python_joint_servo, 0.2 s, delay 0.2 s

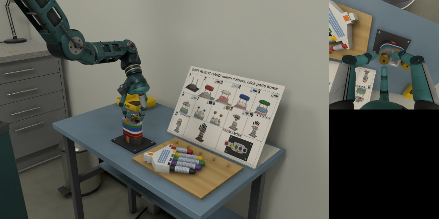R joints 14 24 60 -37 -99 -69, 452 -163 134, 0 0 -100, 60 80 0, 41, tips 0 -29 152, 25 14 152, -25 14 152. Torso joints 830. Base. Camera -506 -655 590, 86 34 -38, 37 -93 -1
arm.servo_j([0.253, 0.420, 1.045, -0.644, -1.733, -1.205])
arm.gripper.move(0.041)
arm.move_thumb(0.000, -0.029, 0.152)
arm.move_index(0.025, 0.014, 0.152)
arm.move_middle(-0.025, 0.014, 0.152)
torso.move(0.830)
base.move(0.000, 0.000, 0.000)

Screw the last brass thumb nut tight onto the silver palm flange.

arm.servo_j([0.238, 0.362, 1.132, -0.690, -1.625, -1.384])
arm.gripper.move(0.019)
arm.move_thumb(0.000, -0.017, 0.152)
arm.move_index(0.014, 0.008, 0.151)
arm.move_middle(-0.015, 0.009, 0.151)
